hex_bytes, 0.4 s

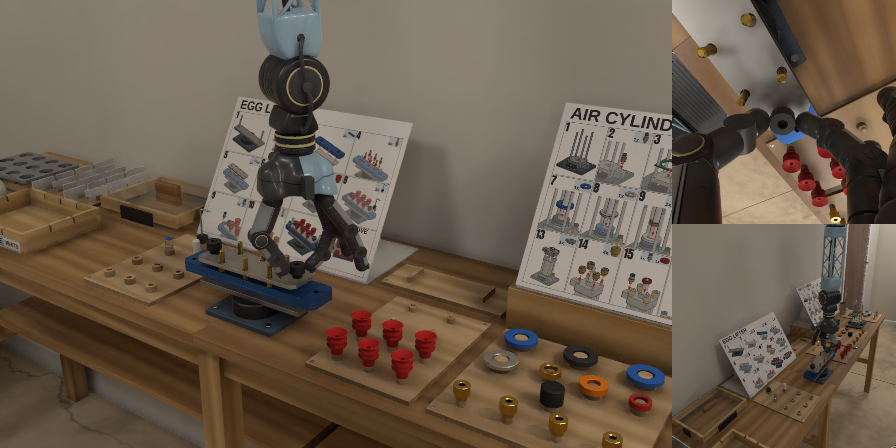R -62 483 1083, 0 100 0, 93 1 36, 24, tips 0 -26 175, 30 94 176, 0 21 177, -30 94 177. Base. Camera 1381, 0 36 93, 100 1 0

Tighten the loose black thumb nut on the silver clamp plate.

8038038027FF8007C8CC38007E27FC8009067718008477FF8008DE78A800800800
